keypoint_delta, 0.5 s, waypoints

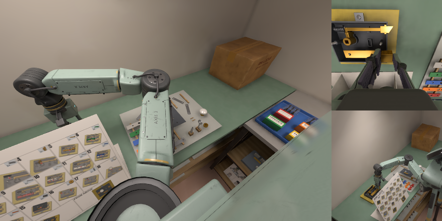R -395 458 305, -1 100 0, 86 0 51, 29. Base. Head -30 48. Camera 544, 0 74 67, 100 0 0

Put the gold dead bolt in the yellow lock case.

R500517500509500506491500495 B500500500
